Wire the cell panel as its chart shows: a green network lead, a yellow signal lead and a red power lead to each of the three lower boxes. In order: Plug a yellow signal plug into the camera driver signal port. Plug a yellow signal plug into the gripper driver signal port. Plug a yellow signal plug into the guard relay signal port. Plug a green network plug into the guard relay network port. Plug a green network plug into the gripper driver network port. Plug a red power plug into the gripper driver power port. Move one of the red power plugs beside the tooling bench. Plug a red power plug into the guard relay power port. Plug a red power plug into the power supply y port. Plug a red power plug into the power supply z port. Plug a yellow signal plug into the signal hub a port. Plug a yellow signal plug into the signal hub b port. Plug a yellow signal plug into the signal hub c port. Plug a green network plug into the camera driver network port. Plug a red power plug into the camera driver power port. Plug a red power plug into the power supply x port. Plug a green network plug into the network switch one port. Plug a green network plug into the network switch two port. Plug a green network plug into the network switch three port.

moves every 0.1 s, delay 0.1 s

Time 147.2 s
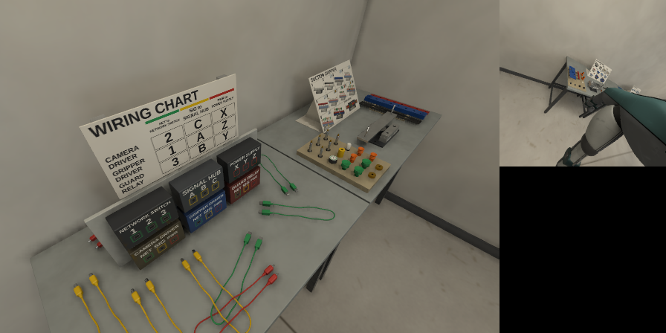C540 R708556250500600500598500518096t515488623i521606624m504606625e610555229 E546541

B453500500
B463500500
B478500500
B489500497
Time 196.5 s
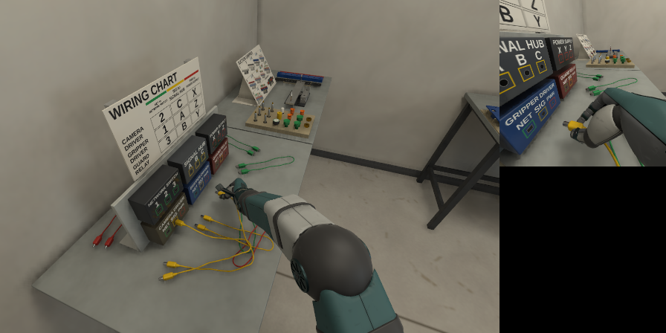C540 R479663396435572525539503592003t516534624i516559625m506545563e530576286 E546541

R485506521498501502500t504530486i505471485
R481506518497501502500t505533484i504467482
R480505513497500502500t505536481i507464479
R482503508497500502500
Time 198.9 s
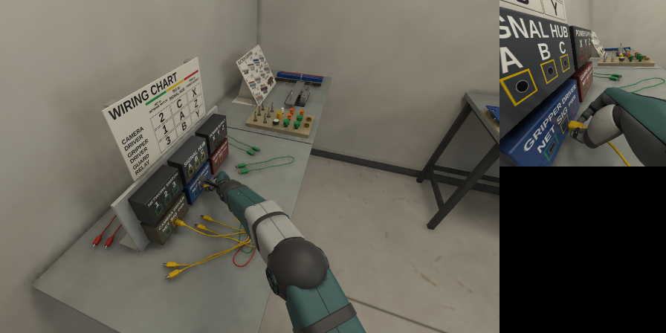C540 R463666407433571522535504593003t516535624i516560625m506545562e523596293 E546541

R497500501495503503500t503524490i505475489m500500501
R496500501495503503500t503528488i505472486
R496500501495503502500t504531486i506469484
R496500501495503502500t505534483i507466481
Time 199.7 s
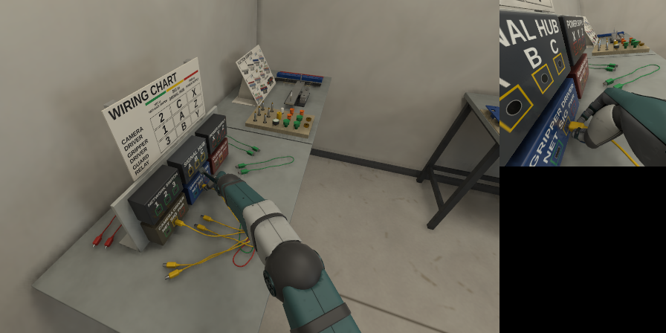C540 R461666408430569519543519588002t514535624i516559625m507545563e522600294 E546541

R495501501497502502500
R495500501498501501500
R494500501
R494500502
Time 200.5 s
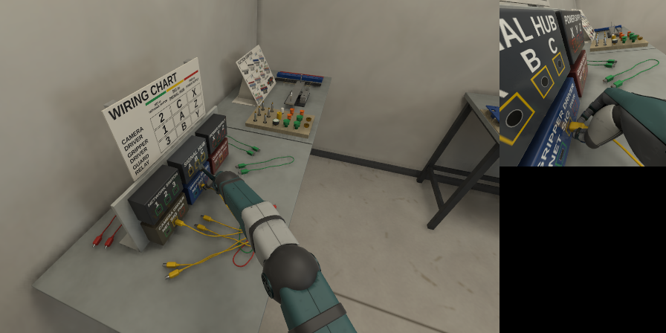C540 R460666409429568518545524586002t513535624i516559625m507545563e521603295 E546541

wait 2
R495500501
R496500500
R497500500
R497500500
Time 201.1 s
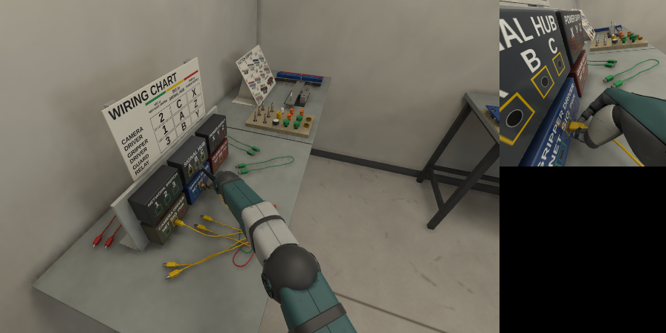C540 R460666408429569518545524586002t513536624i516559625m507545563e521603295 E546541

R498500500t511536481i508465480
R499500500
R500500499
R500500499
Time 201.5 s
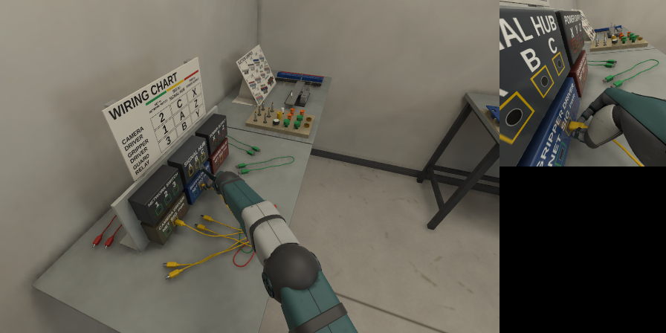C540 R461666408429569518545523586002t514536624i516559625m507545563e521602295 E546541

R501500499
R502500499
R502500498
R503499498
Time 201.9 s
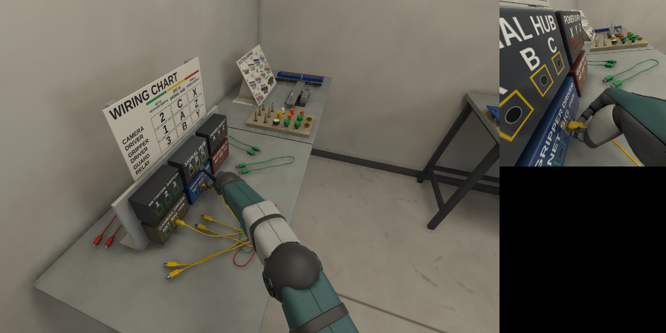C540 R461666408429569518545523586002t516535624i516559625m507545563e522601294 E546541

R503499498499501500500
R503499499
hold
hold
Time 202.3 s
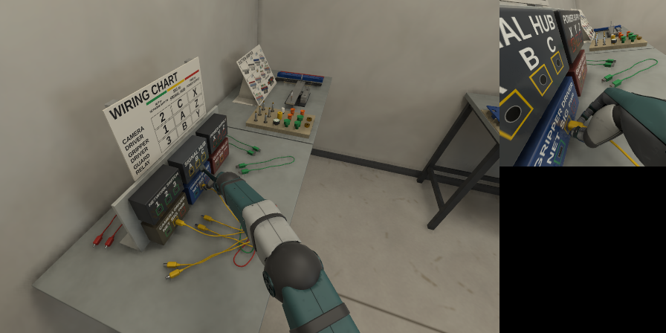C540 R461666407429569518545524586002t517535624i516559625m507545563e522600294 E546541

R501499499500500500500
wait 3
R502499500t504523491i504477490
R501499500t501504499i501496499
Rt500498500i499502500
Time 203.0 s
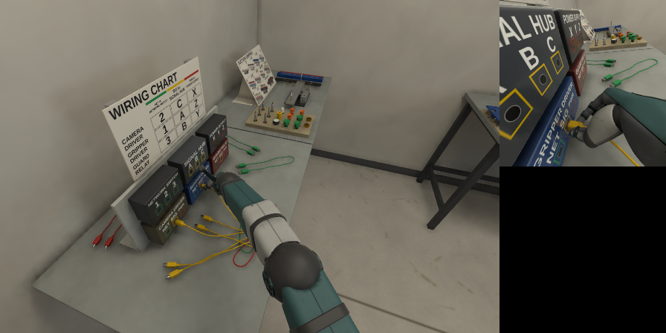C540 R461667407430569518545524586002t518535624i518560625m506545563e522601294 E546541

Rt500497500i498503500
Rt499492500i498507500m500499502
Rt499490500i499508500m500501504
R500500499t499494500i499505500m500499506
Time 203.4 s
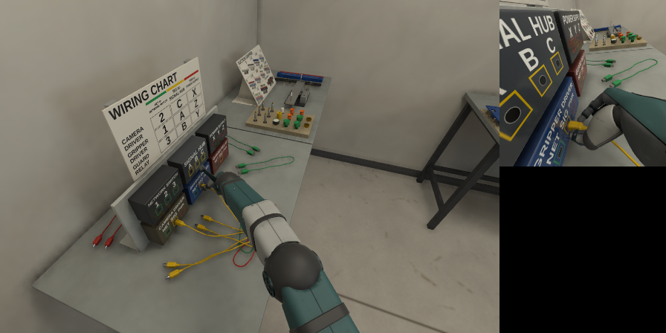C540 R461666408429569518545524586011t517529624i516566626m507544564e522601294 E546541

Rt499498500i500501500m500499503
R501499499m500498505
R504496500
R508493499m500499504
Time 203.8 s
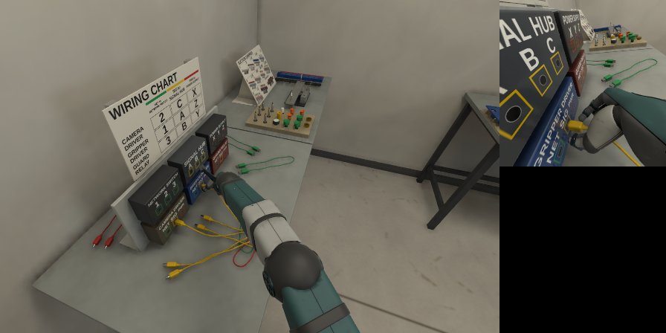C540 R461666407429569518545524586016t516525624i515569626m507543570e522600294 E546541

R511490498500501500500m500500502
R513488498m500501502
R513488498500501499500
R512489498
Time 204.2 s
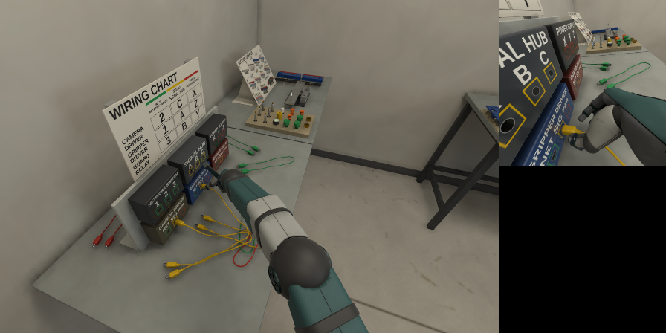C540 R466662407430569519546523586016t516525624i515569626m507543573e524595293 E546541

R510492498
R506495498m500500501
R503497499500500500500
hold
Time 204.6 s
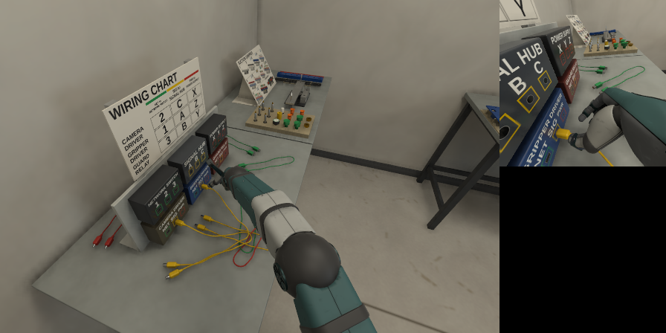C540 R469659406431569520547523585016t516525624i515569626m507543574e525590292 E546541

hold
hold
R501500495501499499500
R502500488502498499500
R501500480503496498500
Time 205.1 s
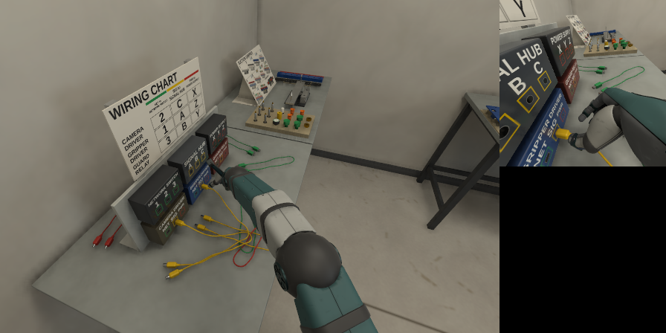C540 R470659405431570520547522586016t516525624i515569626m507543574e526588291 E546541

R501499475504495497500
R502500469504495497500
R502500465504494497500
R500500463504493496500
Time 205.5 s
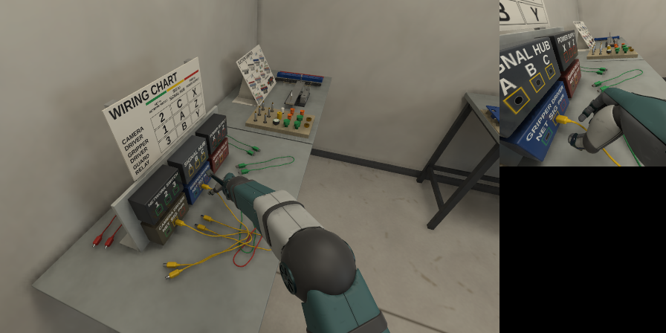C540 R471659396432571519542516589016t516525624i515568626m507543574e527578286 E546541

R498501463504493496500
R498503463505493497500
R497505465507494498500
R495511477508495500500
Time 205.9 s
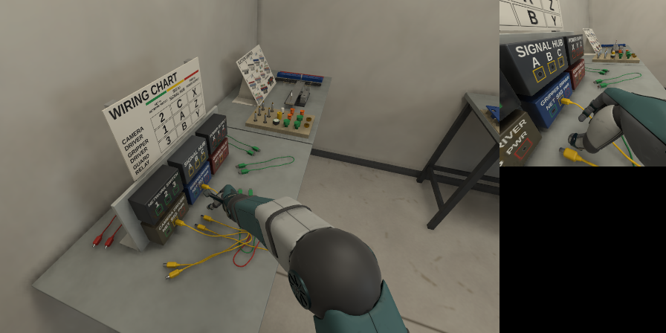C540 R471660380434573518534507594016t516525624i515568626m507543574e527568279 E546541

R493519490507497502500
R491525500
R491525503501500502500
R493519504
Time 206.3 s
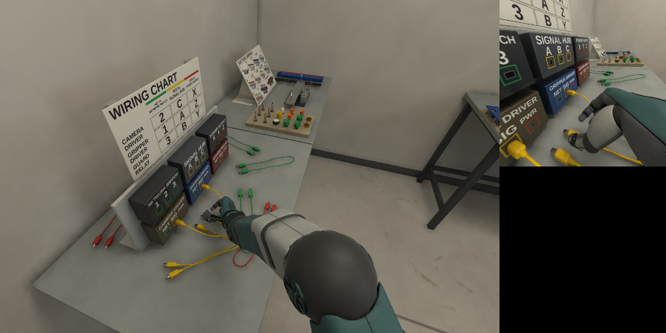C540 R469666375432570522529499596016t516525624i516568626m507543574e525569280 E546541

R496513503
R498506502500500501500
hold
hold
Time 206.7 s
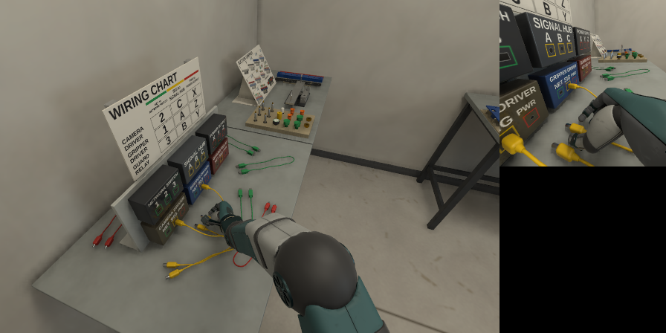C540 R466672376431569522529499596016t516525624i516568626m507543574e523574282 E546541

hold
hold
hold
R501500500
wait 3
R500501500
R501502501
R501504501
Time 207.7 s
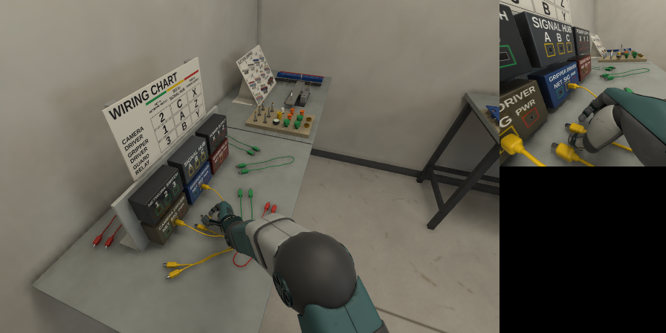C540 R467673376431569522530499596016t516525624i516568626m507543574e523575283 E546541

R501504500
R501503500500500500500
R501502500
R500502500
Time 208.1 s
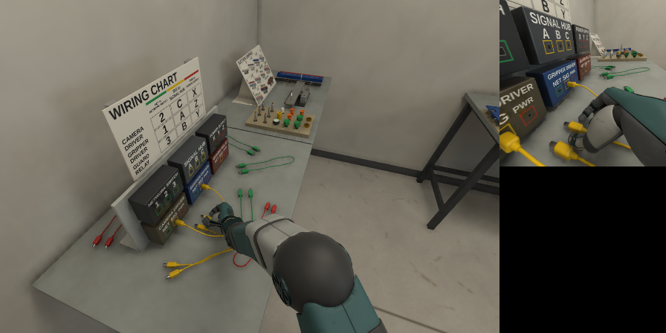C540 R467674376431569522530499595016t516525624i516568626m507543574e523576283 E546541

hold
R500501499
R500501499
R500502499
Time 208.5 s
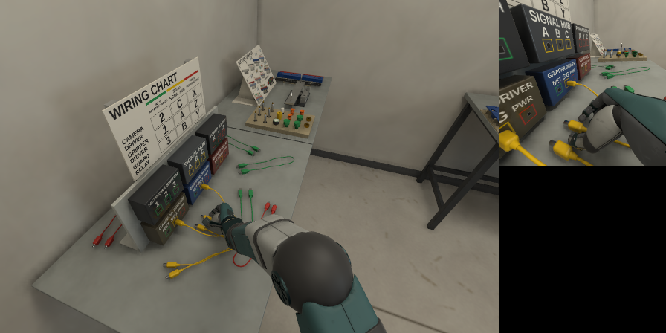C540 R467675376431569522530499595016t516525624i516568626m507543574e523576284 E546541

R500502500
R500500500t499500500
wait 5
Rt499502501i500497500
Rt499504500i500494500
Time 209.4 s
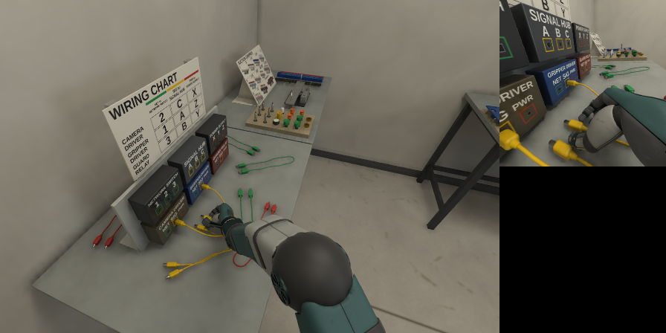C540 R467675376431569522530499595016t516525624i516568626m507543574e523576284 E546541

Rt500505500i500494500
Rt499506500i500494500
Rt499505500i500494500
Rt499505500i501494500
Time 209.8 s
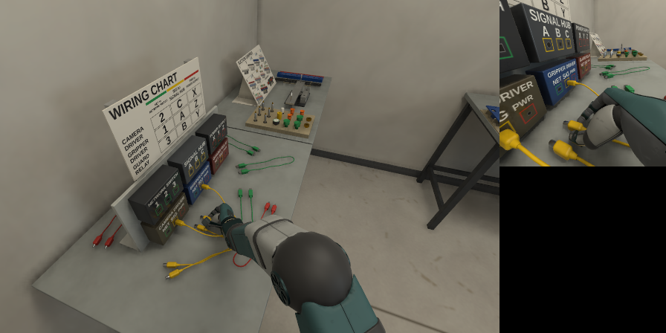C540 R467675376431569522530499595007t516530625i516561626m507543574e523576284 E546541

Ri500497500
Rt500512496i502488496m500500499
Rt502526489i505474488m500500497
Rt503533484i507468482
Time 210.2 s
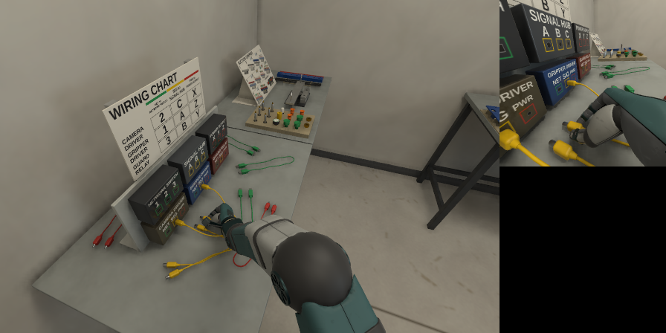C540 R467675376431569522530499595003t516533625i516558626m507543574e523576284 E546541

Rt502526489i505476488m500500497
Rt501518494i503483493m500500497
Rt501517494m500500497
Rm500500497
Rm500500497
hold
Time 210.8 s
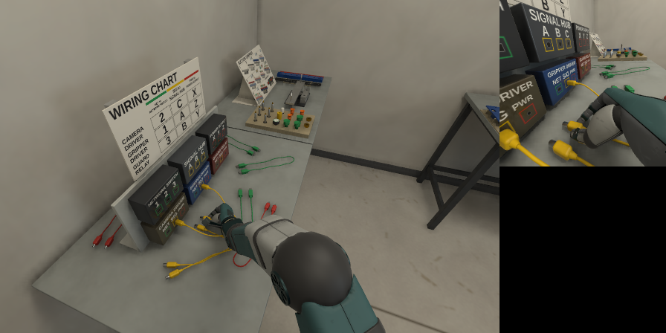C540 R467675376431569522530499595003t516533624i516558626m507544568e523576284 E546541

R500499500m500500497
hold
Rm500500497
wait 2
R500497499m500501499
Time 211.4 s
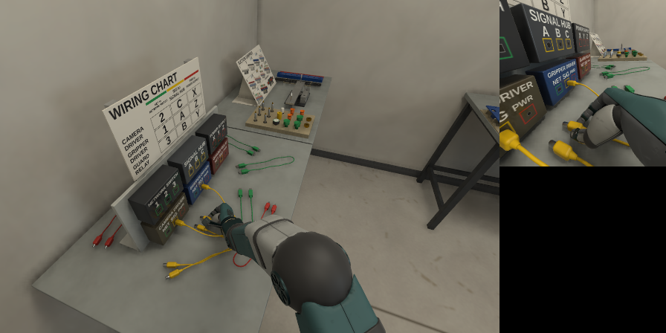C540 R467675376431569522530499595003t516533624i516558626m507544564e523576284 E546541

R501493499
R502489499
R503486499
R505483499
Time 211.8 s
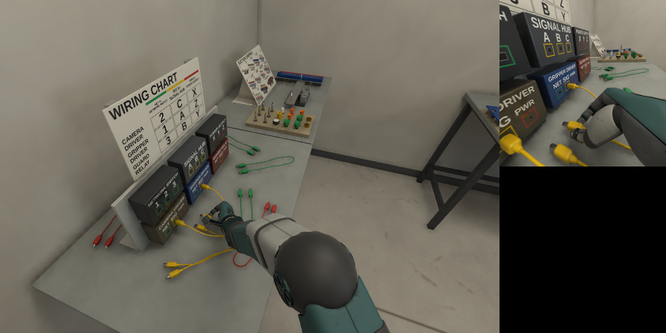C540 R467672376431569522530499595003t516533624i516558626m507545563e524574283 E546541

R506480500500501500500
R510481500500501499500
R513483500500501499500
R513486500500501499500
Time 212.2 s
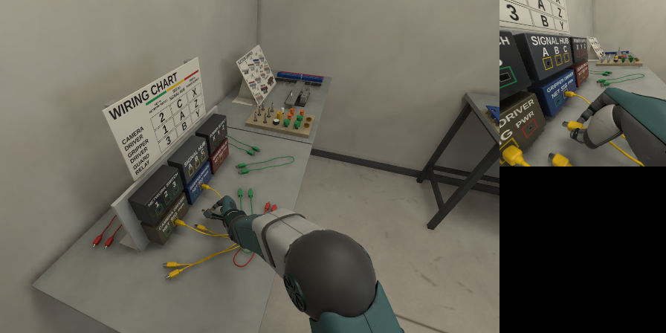C540 R471664376432570523531499595003t516533624i516558626m507545563e526569280 E546541

R513489500500501499500
R510492500
R507495500500501500500
R504498500
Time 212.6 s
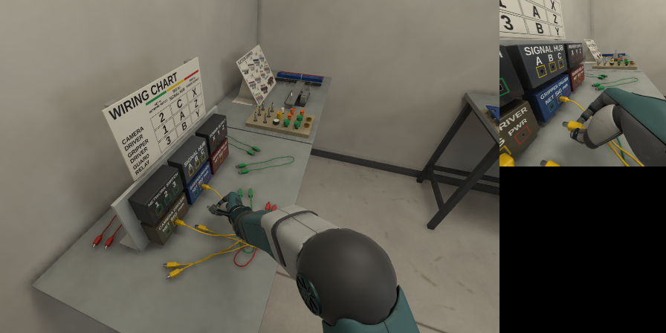C540 R475660376433570524532498595003t516533624i516558626m507545563e529565278 E546541

hold
R501500500
hold
B501500500
B510500500
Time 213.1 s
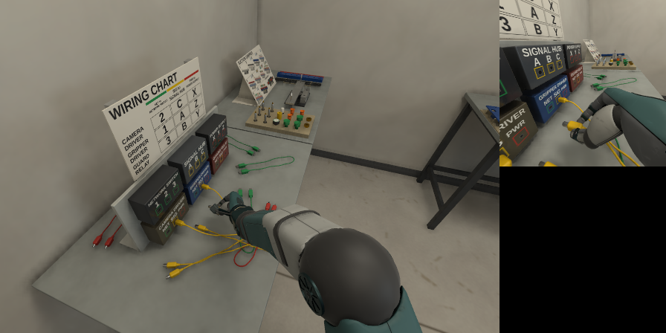C540 R476660376433570525533498594003t516533624i516558626m507545563e529565277 E546541

B524500500
B536500499
B537500499
B526500499
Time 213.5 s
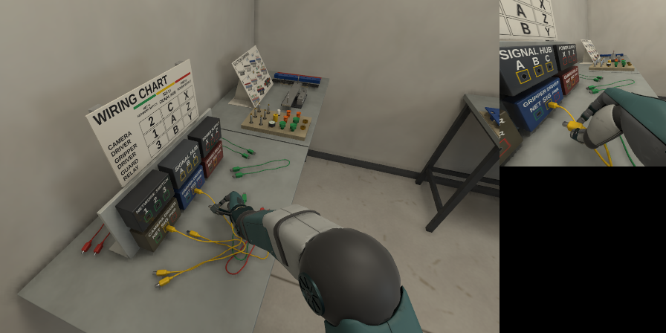C540 R476660376433570525533498594003t516533624i516558626m507545563e528565276 E546541

B512500501
B509500505
B518500512
B531501519
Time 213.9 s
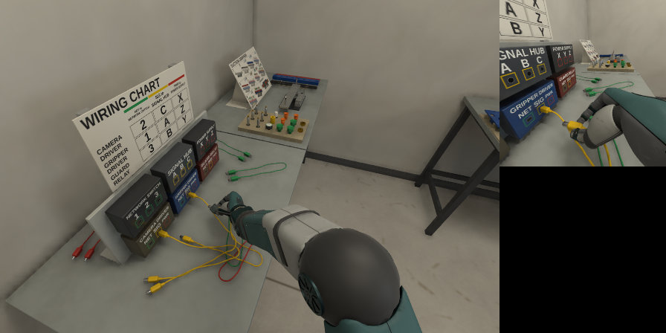C540 R476660376433570525533498594003t516533624i516558626m507545563e530565278 E546541

R502500501500500500500 B542501526
R499500500 B550501531
R499500500 B558502535
B564502540
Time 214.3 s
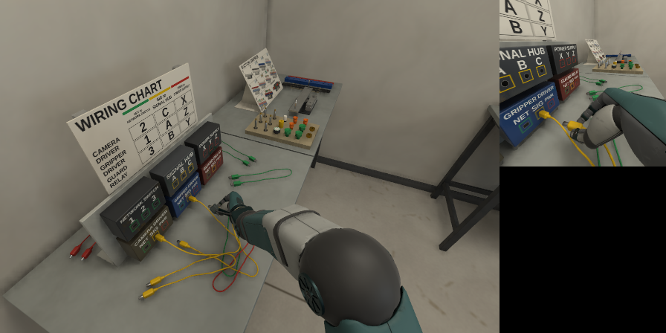C540 R476660376433570525533498594003t516533624i516558626m507545563e528565276 E546541

R500500500 B568503541
B569503542
B568503541
B565502539
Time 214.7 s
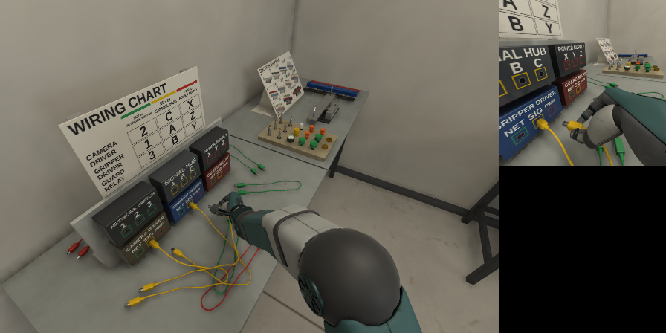C540 R476660376433570524533498594003t516533624i516558626m507545563e528565275 E546541

B561502536
B554502533
B545501528
B535501521
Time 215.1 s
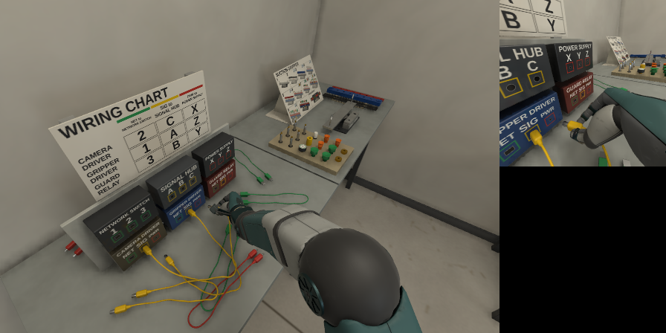C540 R475660376433570524533498595003t516533624i516558626m507545563e528565275 E546541

R500499499 B525501515
R501499500 B513500508
hold
hold
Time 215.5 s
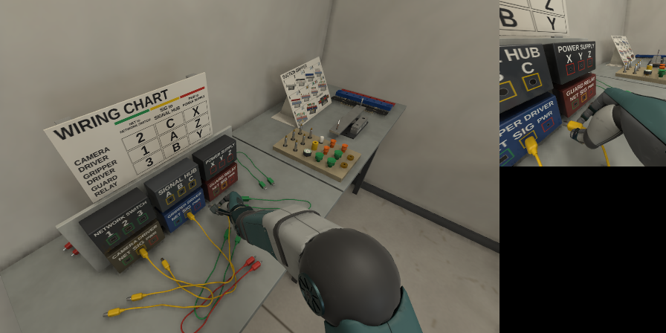C540 R476660376433570524533498594003t516533624i516558626m507545563e529565277 E546541

hold
hold
hold
hold
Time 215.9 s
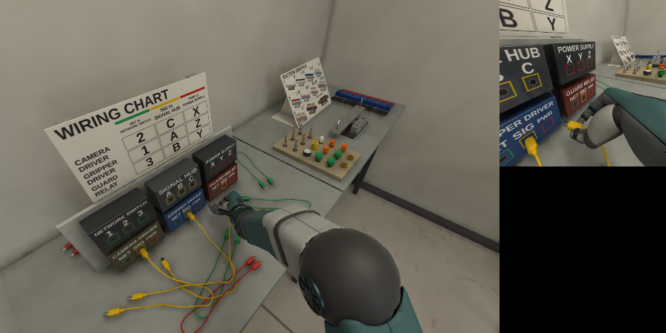C540 R476660376433570525533498594003t516533624i516558626m507545563e529565277 E546541

hold
hold
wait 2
R502500502499501501500
R505500504497503502500
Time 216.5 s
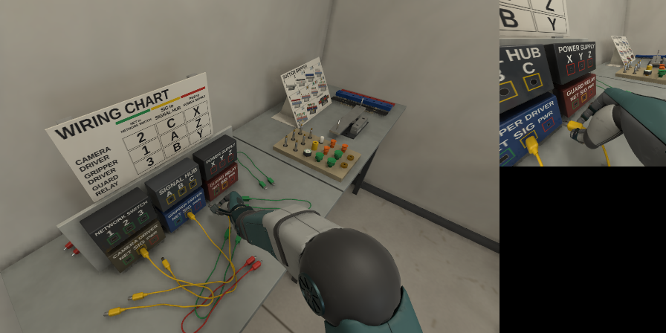C540 R476660376433570525533498594003t516533624i516558626m507545563e529565277 E546541

R509501508495505503500
R511501511494506503500
R512501514492508504500
R512501516491509505500
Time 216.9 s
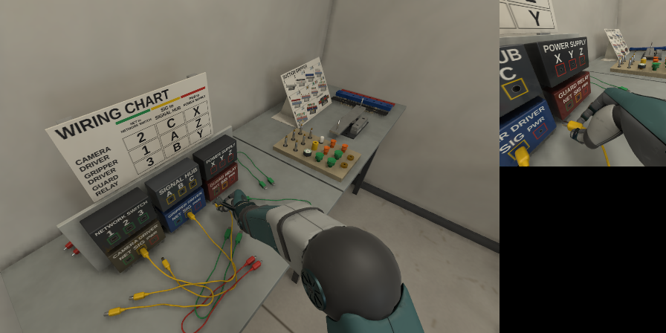C540 R479660380432569524540507591003t516533624i516558626m507545563e530565278 E546541

R513501518491510506500
R514502519492510505500
R513503518492509505500i503481492
R513504518492510505500t502519493i504479491
